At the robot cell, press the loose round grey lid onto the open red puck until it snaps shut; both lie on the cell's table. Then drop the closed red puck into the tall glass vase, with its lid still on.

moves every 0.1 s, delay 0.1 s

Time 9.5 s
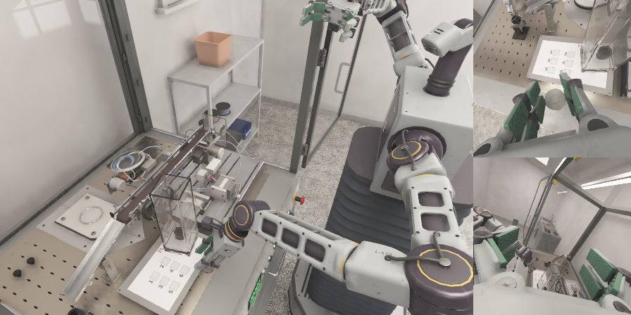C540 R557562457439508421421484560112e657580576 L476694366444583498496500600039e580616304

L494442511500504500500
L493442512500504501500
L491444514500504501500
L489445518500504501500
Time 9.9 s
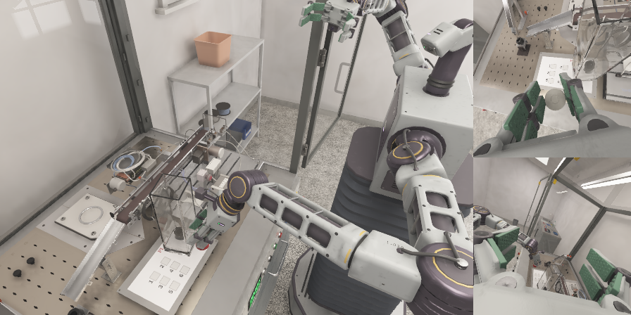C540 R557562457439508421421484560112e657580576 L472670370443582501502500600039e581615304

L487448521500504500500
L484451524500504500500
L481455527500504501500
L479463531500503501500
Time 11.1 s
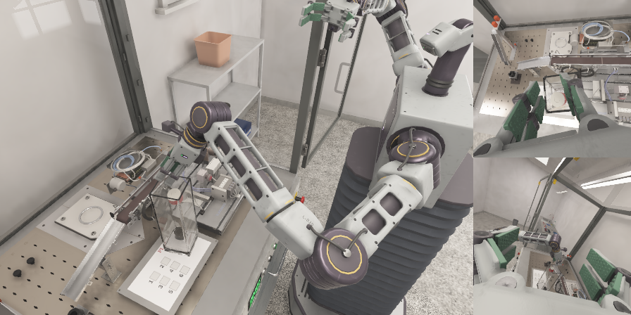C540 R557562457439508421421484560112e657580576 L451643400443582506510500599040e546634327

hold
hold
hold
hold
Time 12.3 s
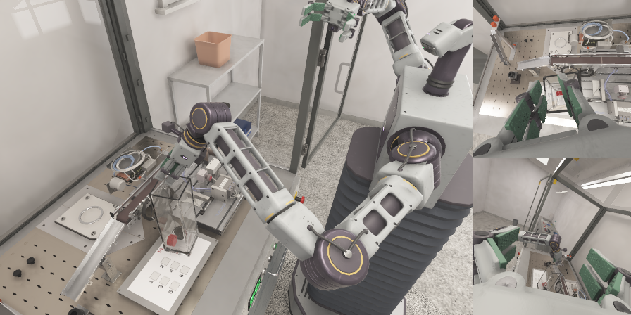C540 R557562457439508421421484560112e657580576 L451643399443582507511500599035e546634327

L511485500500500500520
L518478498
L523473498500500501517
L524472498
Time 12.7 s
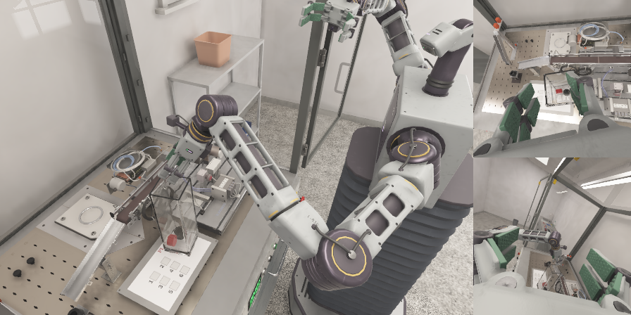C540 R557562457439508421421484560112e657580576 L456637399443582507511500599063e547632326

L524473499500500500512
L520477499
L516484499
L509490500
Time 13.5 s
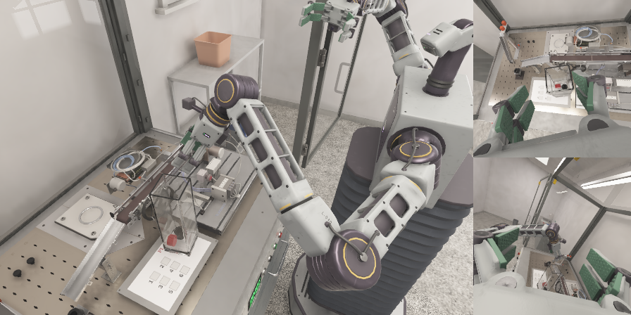C540 R557562457439508421421484560112e657580576 L465626398443582507511500599081e549629324

hold
L503498501
hold
hold
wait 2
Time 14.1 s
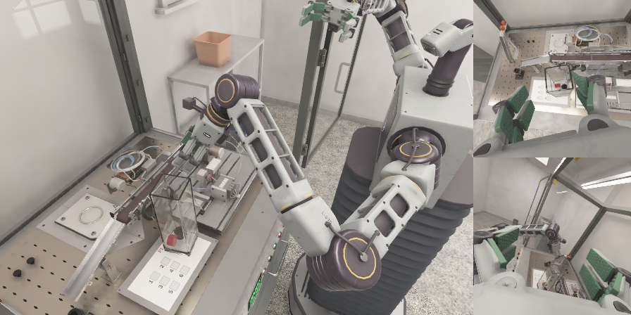C540 R557562457439508421421484560112e657580576 L466626398443582507511500599081e549629324

hold
hold
hold
hold
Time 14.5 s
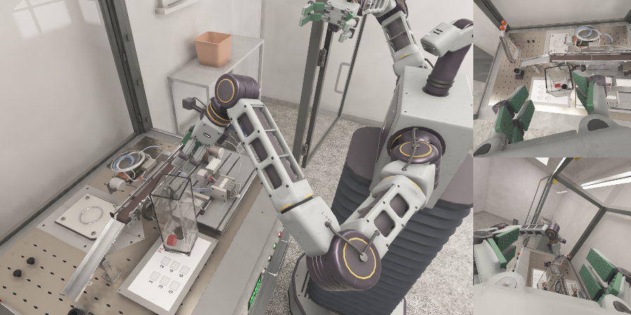C540 R557562457439508421421484560112e657580576 L466626398443582507511500599081e549629324

hold
hold
hold
hold
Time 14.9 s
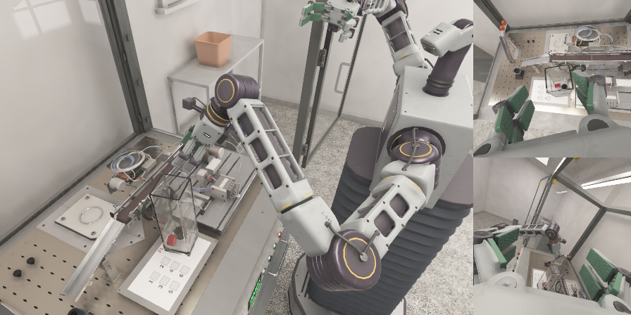C540 R557562457439508421421484560112e657580576 L466626398443582507511500599081e549629324

done
